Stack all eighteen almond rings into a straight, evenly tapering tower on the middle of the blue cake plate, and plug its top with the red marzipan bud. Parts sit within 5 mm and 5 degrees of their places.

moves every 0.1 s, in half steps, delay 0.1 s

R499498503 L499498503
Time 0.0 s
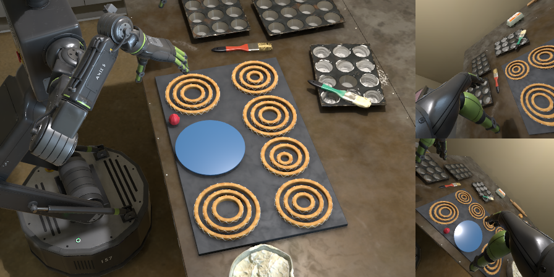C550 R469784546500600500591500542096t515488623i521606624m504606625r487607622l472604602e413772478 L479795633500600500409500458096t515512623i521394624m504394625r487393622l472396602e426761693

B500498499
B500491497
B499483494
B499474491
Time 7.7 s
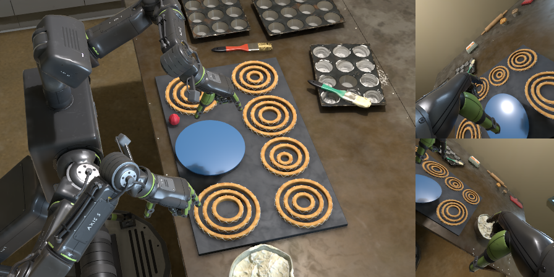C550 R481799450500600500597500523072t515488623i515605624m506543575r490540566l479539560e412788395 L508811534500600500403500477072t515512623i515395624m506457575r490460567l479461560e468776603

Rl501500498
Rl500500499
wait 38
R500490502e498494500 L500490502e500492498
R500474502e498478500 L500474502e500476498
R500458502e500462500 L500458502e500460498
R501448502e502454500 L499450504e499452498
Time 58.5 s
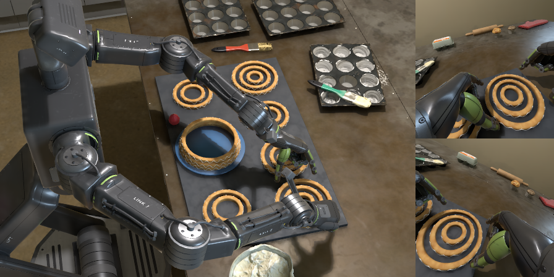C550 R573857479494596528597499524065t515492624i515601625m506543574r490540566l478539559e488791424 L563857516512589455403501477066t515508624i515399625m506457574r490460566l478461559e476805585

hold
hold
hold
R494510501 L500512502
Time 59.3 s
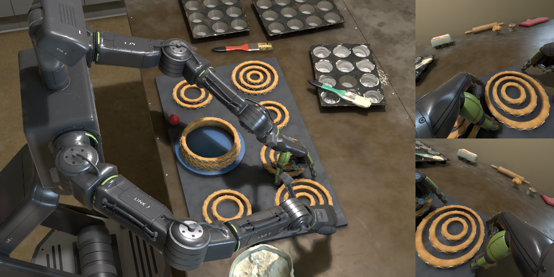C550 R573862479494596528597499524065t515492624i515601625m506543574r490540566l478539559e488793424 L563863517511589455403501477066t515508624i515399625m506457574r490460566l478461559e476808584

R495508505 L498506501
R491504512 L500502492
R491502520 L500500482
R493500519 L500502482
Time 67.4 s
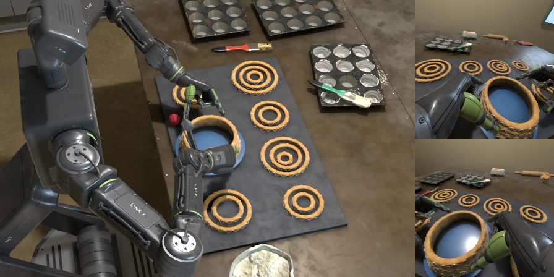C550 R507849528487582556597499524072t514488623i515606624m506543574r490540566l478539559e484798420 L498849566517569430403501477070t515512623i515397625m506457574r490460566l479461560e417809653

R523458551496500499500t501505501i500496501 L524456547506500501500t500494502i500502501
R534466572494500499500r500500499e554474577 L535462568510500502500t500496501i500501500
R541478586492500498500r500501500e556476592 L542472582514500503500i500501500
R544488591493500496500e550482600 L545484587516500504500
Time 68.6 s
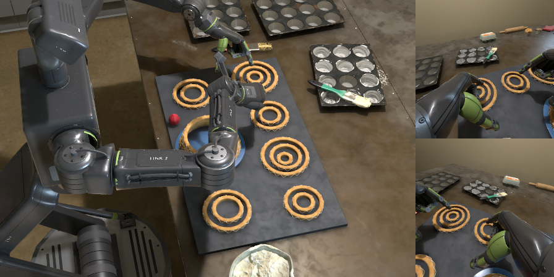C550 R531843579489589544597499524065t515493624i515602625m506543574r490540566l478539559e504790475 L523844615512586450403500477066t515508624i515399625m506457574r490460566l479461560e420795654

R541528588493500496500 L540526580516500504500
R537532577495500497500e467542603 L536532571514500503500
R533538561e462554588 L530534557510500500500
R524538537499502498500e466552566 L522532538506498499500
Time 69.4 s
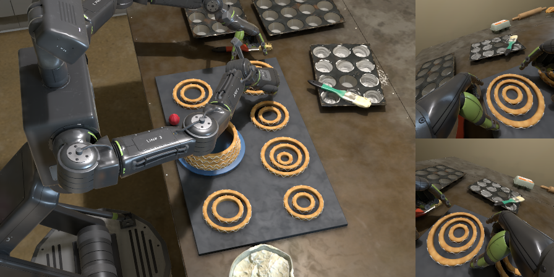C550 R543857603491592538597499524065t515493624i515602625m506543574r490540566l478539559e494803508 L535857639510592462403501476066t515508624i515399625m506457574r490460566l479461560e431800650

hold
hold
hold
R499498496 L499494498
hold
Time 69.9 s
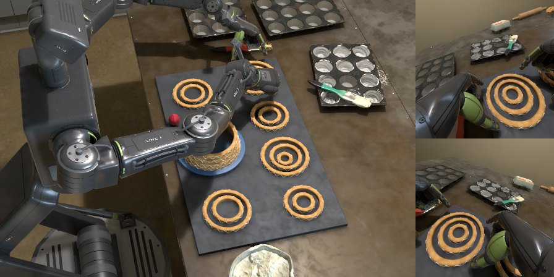C550 R544857603492592538597499524065t515493624i515602625m506543574r490540566l478539559e494803508 L535857639510592462403501476066t515508624i515399625m506457574r490460566l479461560e431800650

L499496496
hold
hold
R499512496 L499512498
R499526494 L499526496500502500500
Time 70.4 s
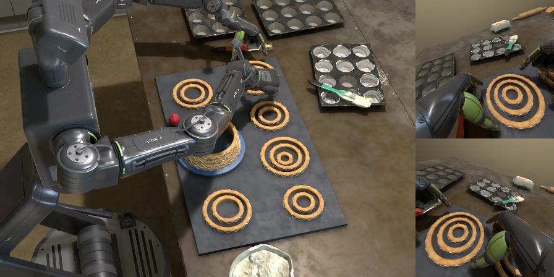C550 R544857603492592538597499524065t515493624i515602625m506543574r490540566l478539559e494803507 L535857639510592462403501476066t515508624i515399625m506457574r490460566l479461560e431800650

R497528495 L501528496
R497520497 L500520498
R496514499 L499512498
R498508500 L498508493
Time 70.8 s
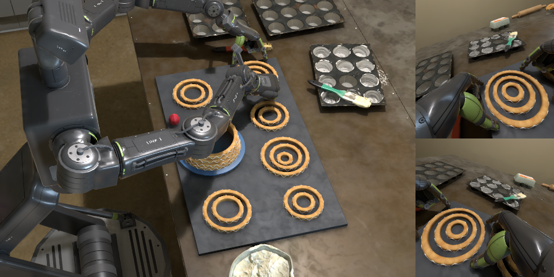C550 R544863603492592538597499524065t515493624i515602625m506543574r490540566l478539559e493807508 L536863639510592462403501477066t515508624i515399625m506457574r490460566l479461560e432803649

R494502507t500502501 L499504485
R490502514 L503500480
R492502517t500502501 L502500482
R495502511502500499500 L503500488t500498501
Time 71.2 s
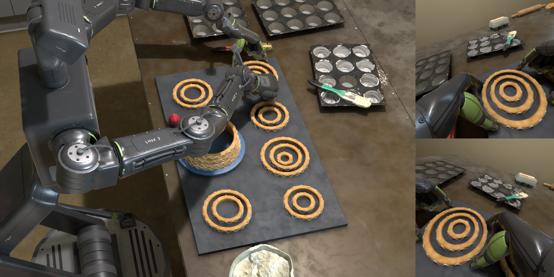C550 R543864605491592538597499524066t515491624i515602625m506543574r490540566l478539559e490807512 L536864636510592462403501477067t515509624i515399625m506457574r490460566l479461560e433803648

R497502505514500501500t500502501 L499500494488500497500
R498500500523500506500i500499501 L499500496477500492500t502497501
R497498497529500507500t501504501i501498501 L499496498473500491500t503496501
R497492497532500506500i501497501 L497492497471500491500i501501501
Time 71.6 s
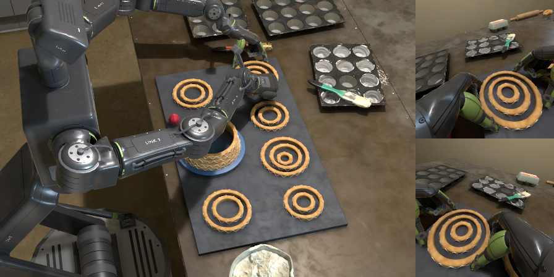C550 R543864606489587547597500524068t514491624i514603624m506543574r490540566l478539559e492810507 L536864635512587452403501477068t513510624i514398625m506457574r490460566l479461560e432807648

R497480497532500506500t502504501e513514462 L497482497471500491500
R496468499527500507500i501496501 L494470499473500491500t503496501i501503501
R496456501517498504500i501495502 L497460495483500496500t504496501
R493456502t504504502 L498458493i502504501
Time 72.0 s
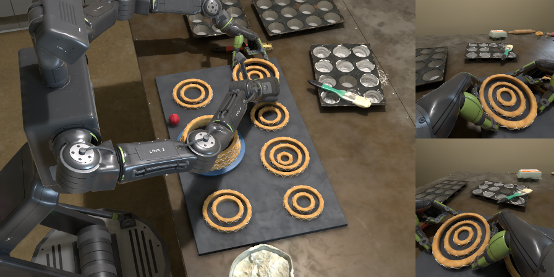C550 R543859606485576564597499523067t513491624i514603624m506543574r490540566l478539559e495812499 L536860636516576437403501477067t514508624i514397624m506457574r490460566l479461560e430810648

R495468503 L500468492i502504502
R493486502502500500500t505505502i502495502 Lt504496502i502505502
Rt504504501 Lt505496502i502506502
Rt502507502i501494502m500500499r500501498l501500499
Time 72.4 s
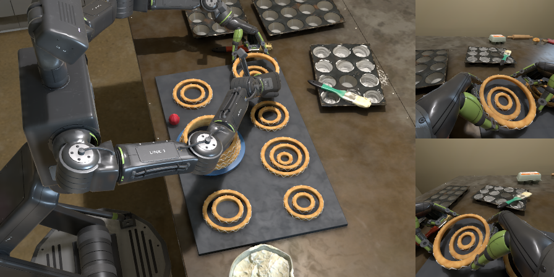C550 R543855606485575565597499524067t513491624i514602625m506543574r490540566l478539559e496811498 L535855636516575436403501477067t514508624i515397624m506457574r490460566l479461560e430809648

R494492501m500500497r500500497l501500497 L499492487
R488478491r500500497 L495478480e495486505
R481464477t504506502m500500497r500500497l500500497 L488462466t505494502e483474512
R469458451t504507502m500500497r500500497l500501498 L476456445i502505502
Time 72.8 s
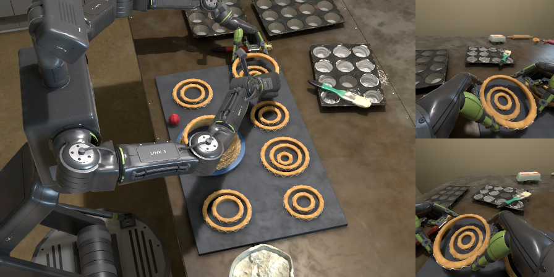C550 R543854605485575565597499524067t512491624i514602625m506543571r490540563l479539557e497810497 L535854635516575436403501477067t515509624i515398625m506457574r490460566l479461560e429808649

R458462428m500500497 L467462424
R451468414m500500497r500501498l500501499e518494401 L458468408
R448476409l500501499e510494400 L455474399
R444480408t502506502e501498402 L453478396t504493502i500505501
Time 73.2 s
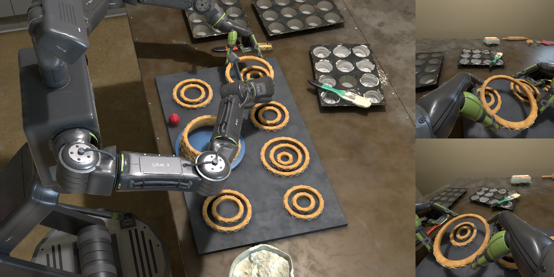C550 R535846588486574565597498523066t513491624i514602625m506544567r490541560l479540555e501809473 L527846619516575436403501477067t515509624i516399625m506457574r490460566l479461560e420800654

R442484406e494500404 L454482394
R445486402t502505502r500501499e487500400 L452486394
R448488399e480496396 L450488393498500500500t505491502i500504501
R447490397e473490399 L448490393
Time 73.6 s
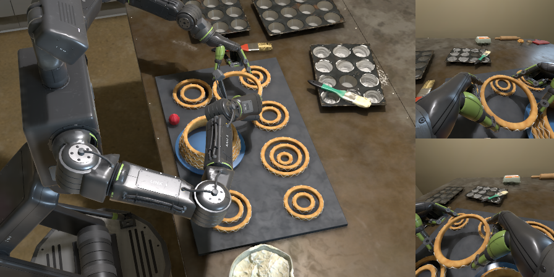C550 R525843570486574565597498523066t513492624i514602625m506544567r490541560l478541554e500809456 L518844600516575436403501477067t515510624i516399625m506457574r490460566l479461560e417797655

R446492399t502506502 L448492393
R446498401 L450496391t504492502
R447504405 L452500392t503493502i500504501
R454510419 L457506405
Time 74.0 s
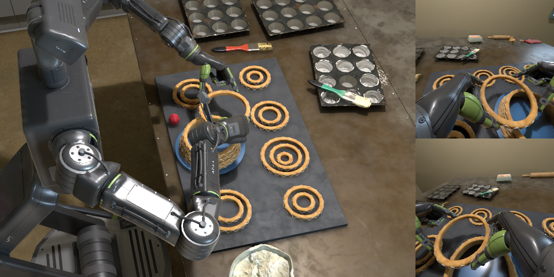C550 R514842545486574565597499523066t513492624i514602625m506544567r490542559l478541554e489808429 L506843576516575436403501477065t516508624i515399625m506457574r490460566l479461560e420802654

R460512435 L465510422
R471514456 L474510444
R479514474 L482510465i502505501
R486508490 L490506481
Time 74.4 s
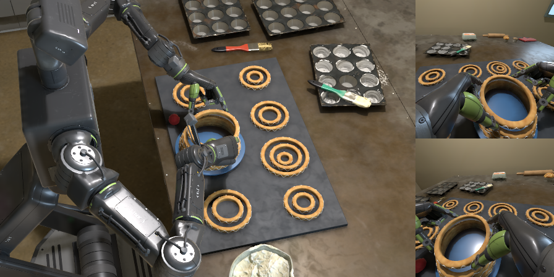C550 R507845532486574565597499523066t512492624i513602625m506544567r490542559l478541554e481807419 L500846562516575436403501477065t514507624i514399625m506457574r490460566l479461560e425808651

Li502507502
Lt505494502i502507502
R495498505 Li502509503
hold
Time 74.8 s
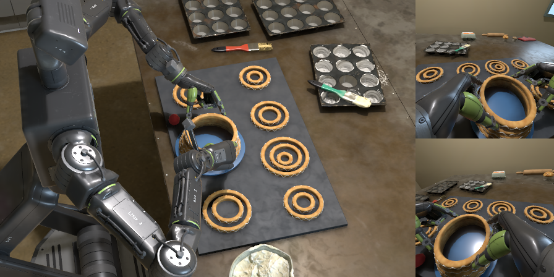C550 R506846531485574565597499523066t512492624i513602625m506544567r490542559l478541554e480807418 L499847561516575436403501477065t515508624i514400625m506457574r490460566l479461560e425808651

R492498508 L497496497i503509502
R489500512 L494498499
R489502510 L494500499
R492502506 L497502497
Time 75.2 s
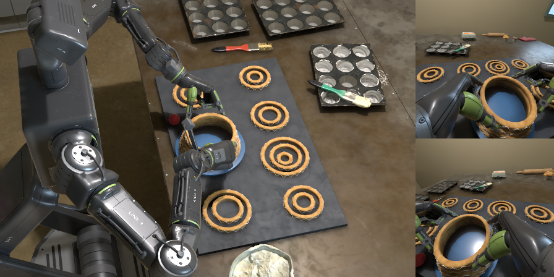C550 R506847532485575565597499523066t512491624i513602625m506544567r490542559l478541554e481808419 L499847562516575436403501476065t515509624i515401625m506457574r490460566l479461560e424808651

R495500505 Lt504492502i502509503
R497500503t503504502i502495502 Lt504496501i502504501
R497498497t501501501i501498501 L496496501t504497501
R498496489t500499500i500501500e494490490 L494494509t504498501i503504501
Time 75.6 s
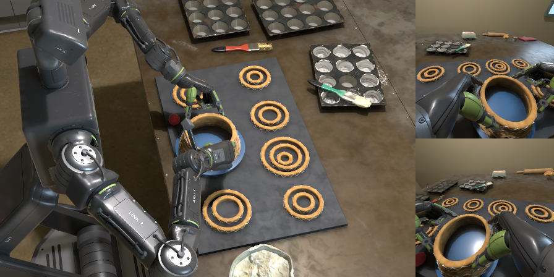C550 R506847532485574565597499523067t512491623i513601625m506544567r490542559l478541554e480808418 L498848562516575436403501476066t516509624i515401626m506457574r490460566l479461560e423808651

R499494485t499497499i500504498e493486488 L495492513i502503501
R501494486e493488488 L495492513t501499500
Rt501498500m500500503r500500502l500500502 L496494509t497503499i498493498
Rt502499500i501504499m500500505r500498503 Lt496505498i498491497
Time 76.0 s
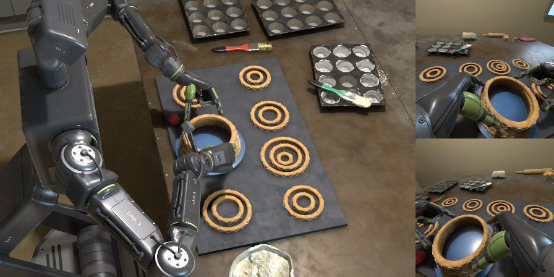C550 R506847530485574565597499524069t512489623i513601625m506544567r490542559l478541554e479806416 L497847565516575435403501477062t519507625i518404626m506457574r490460566l479461560e421807652

Rt503500500m500500506r500498504 Li498492498
Ri501504499r500498503l500500502
Rr500500502
Ri501501500m500500501r500500502l500500502
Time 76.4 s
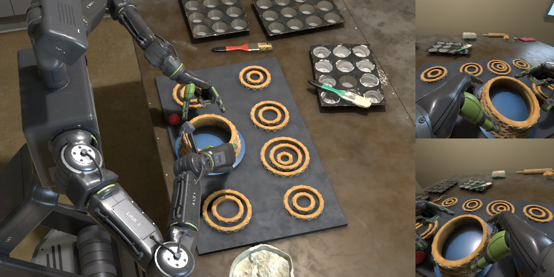C550 R506847529485574565597499524071t514488623i514605624m506543573r490540563l478541556e479806416 L497846565516574435403501477071t516511623i516394624m506457574r490460566l479461560e420806653

Rm500500501 L498500501
Rr500500502l501498502
hold
Rl500499501
hold
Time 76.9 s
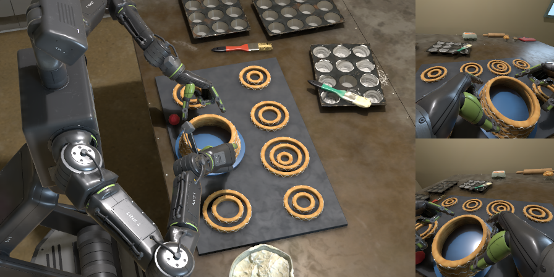C550 R506847529485574565597499524071t515488623i515605624m506543574r490540566l478539559e479806416 L497847565516574435403501477071t516512623i515394624m506457574r490460566l479461560e420806653

hold
Rt501504501i500499500l501500500 Lt499496501i499504501
R498502493t501507502i500497501 L497502495
R497504489t500510503i500494502m500500498r500501498l501500498 L498508491i500503501
R496504501t500501501i500499500m500500501r500501500l500500501 L502506484
R494500515m500500501l500500501 L505500479e525502492
